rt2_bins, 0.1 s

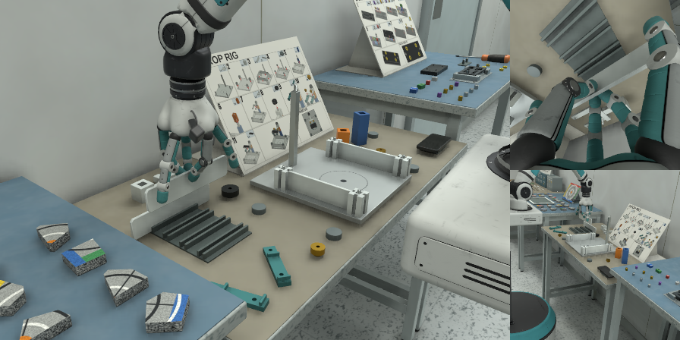R 593 128 117, 6 0 -100, 100 -1 6, 3, tips 0 -8 146, 90 -29 144, 6 8 146, -6 8 146, -90 -29 145. Base. Camera 36 642 471, 56 -71 -42, -79 -62 0

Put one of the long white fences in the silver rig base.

0 116 119 130 128 128 128 237 128 128 128 128 128 128 128 128 128 128 128 128 128 128 128 128 128 128
